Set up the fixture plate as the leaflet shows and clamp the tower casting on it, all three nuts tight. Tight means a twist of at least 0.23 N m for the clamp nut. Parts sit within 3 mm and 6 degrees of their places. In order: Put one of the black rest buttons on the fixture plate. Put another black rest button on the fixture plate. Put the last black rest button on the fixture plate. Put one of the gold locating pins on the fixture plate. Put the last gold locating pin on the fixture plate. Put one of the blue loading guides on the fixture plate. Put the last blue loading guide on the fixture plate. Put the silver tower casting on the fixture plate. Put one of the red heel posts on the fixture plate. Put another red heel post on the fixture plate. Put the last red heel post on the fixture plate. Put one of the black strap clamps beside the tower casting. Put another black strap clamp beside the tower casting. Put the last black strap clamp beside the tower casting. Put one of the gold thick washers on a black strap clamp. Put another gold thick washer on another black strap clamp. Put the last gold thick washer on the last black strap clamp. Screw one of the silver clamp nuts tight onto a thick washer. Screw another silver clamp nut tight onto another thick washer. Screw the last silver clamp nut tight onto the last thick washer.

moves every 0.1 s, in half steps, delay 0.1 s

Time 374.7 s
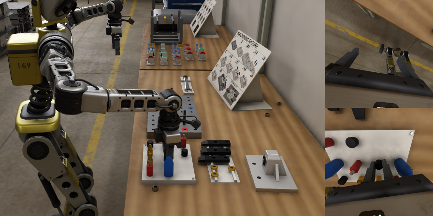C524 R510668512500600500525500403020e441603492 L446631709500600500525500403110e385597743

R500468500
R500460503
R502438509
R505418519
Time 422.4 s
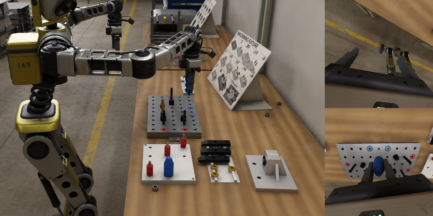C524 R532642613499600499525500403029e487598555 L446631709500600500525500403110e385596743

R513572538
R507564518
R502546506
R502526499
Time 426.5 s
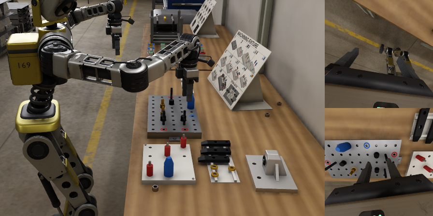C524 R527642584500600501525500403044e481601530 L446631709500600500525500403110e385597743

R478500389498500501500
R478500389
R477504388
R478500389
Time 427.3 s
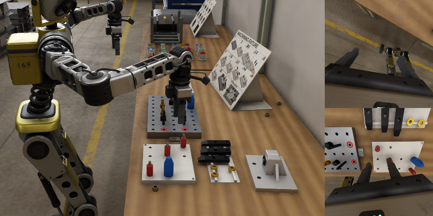C524 R518642537500600500525500403044e457600500 L446631709500600500525500403110e385596743

R478500389
R479502391
R480504393
R482514407
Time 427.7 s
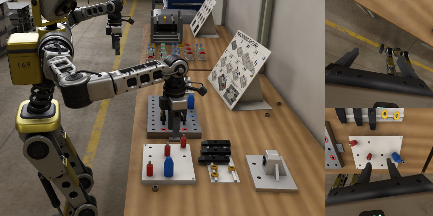C524 R513642513500600500525500403044e444598493 L446631709500600500525500403110e385596743

R485524427
R492530458
R497528484
R500522500
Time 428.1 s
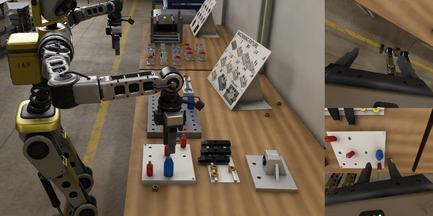C524 R510647497500600500525500403044e438598490 L446631709500600500525500403110e385596743

R500512503
hold
R500502500
hold
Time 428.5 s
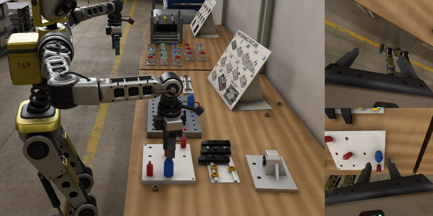C524 R510650497500600500525500403044e438598490 L446631709500600500525500403110e385596743

hold
R501510502
R503522500
R502536499
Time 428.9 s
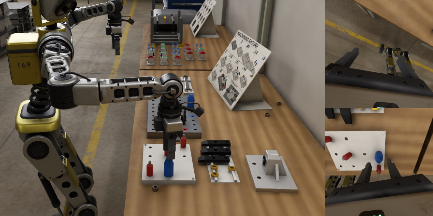C524 R510651497500600500525500403044e438598490 L446631709500600500525500403110e385596743

R500546500
R500550500
R500546500
R498534501
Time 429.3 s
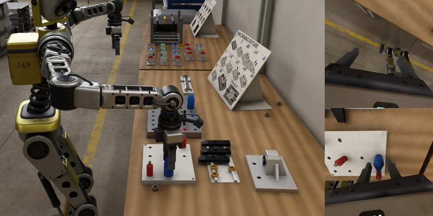C524 R510661497500600500525500403044e439599490 L446631709500600500525500403110e385596743

R500520500
R500510500
hold
hold
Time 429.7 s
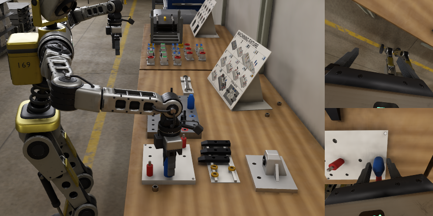C524 R510665497500600500525500403044e439600491 L446631709500600500525500403110e385596743

R500498500500500500460
R500498500500500500460
R500500500500500500471
R500500500
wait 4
R500490500
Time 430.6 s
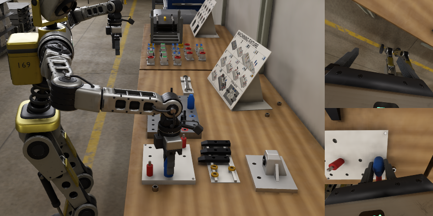C524 R510665497500600500525500403029e439600491 L446631709500600500525500403110e385596743

R500478500
R500466500
R501456502
R503436510
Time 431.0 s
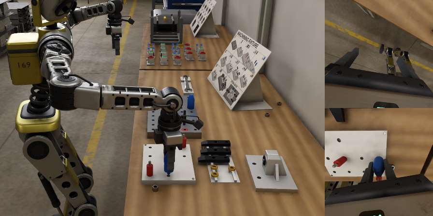C524 R510660497500600500525500403029e438599490 L446631709500600500525500403110e385596743

R505416522
R511416545
R515428567
R522456588
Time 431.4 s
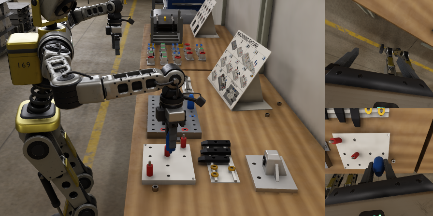C524 R512643504500600500525500403029e440598491 L445631709500600500525500403110e385596743

R526480600e552500523
R527494607e557500529
R527498607e558500533
R526502605
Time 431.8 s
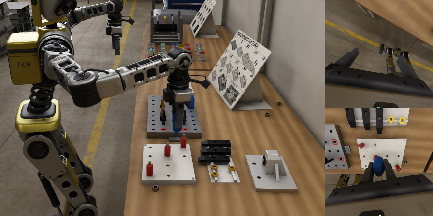C524 R517639525500600500525500403029e451599496 L446632709500600500525500403110e385596743

R526500605
R524500606
R526500605
R526500605
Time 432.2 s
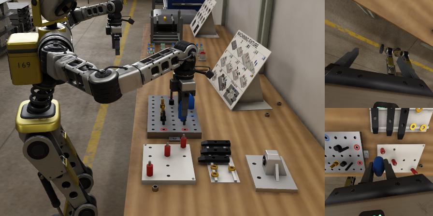C524 R522639548500600500525500403029e464600506 L446631709500600500525500403110e385596743

R526500605
R527500607
R527500607e549492576
R526502605 Le500500500
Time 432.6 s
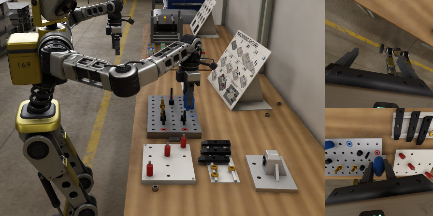C524 R528639571499600500525500403029e476601521 L446631709500600500525500403110e385596743

R524504604
R523518599
R522540588
R516560564
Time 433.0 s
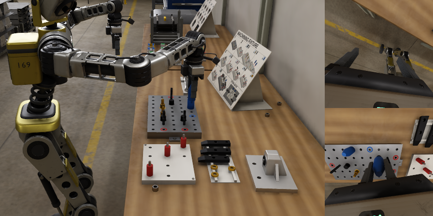C524 R533642593499600500525500403029e484599539 L446631709500600500525500403110e385596743

R510570538
R505562516
R502544506
R500524500
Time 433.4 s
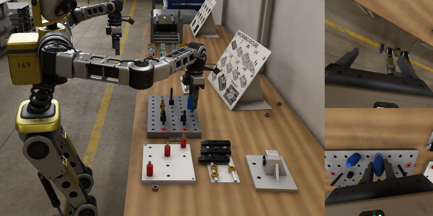C524 R535655600500600500525500403029e486605548 L446631709500600500525500403110e385596743

R499512498
hold
hold
R500500500
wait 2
R500504500
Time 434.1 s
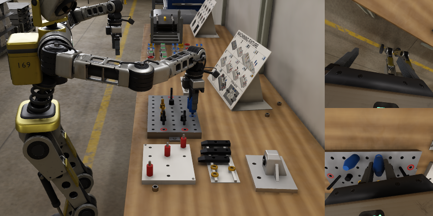C524 R535657600500600500525500403029e486607548 L446631709500600500525500403110e385596743

R500508500
R500510500
R500510500
R498510501
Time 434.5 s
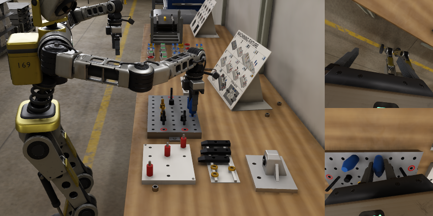C524 R535659600500600500525500403029e486607548 L446631709500600500525500403110e385596743

R498510501
R500512500
R500514500
R500512500
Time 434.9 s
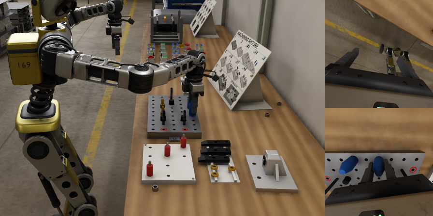C524 R535662600500600500525500403029e486609548 L446631709500600500525500403110e385596743

R500508500
hold
hold
R500502500500500500515
R500502500500500500509
